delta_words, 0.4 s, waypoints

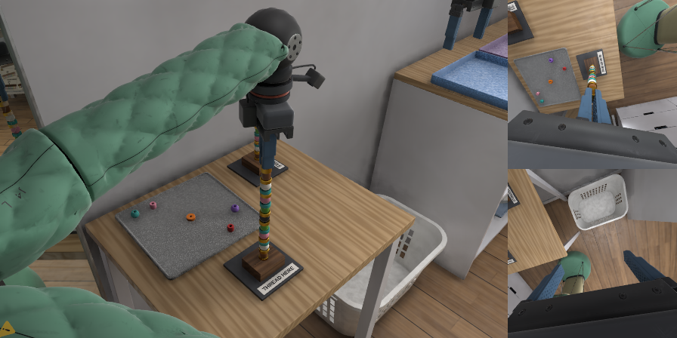R 482 349 972, 0 100 0, 80 0 60, 110. L 26 432 607, 0 100 -1, 26 -1 -97, 5. Base. Camera 712, 1 60 80, 100 -1 0

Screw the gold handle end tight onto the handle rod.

R right 0 L left 1 near 1 cw 41 open 2 B500500500
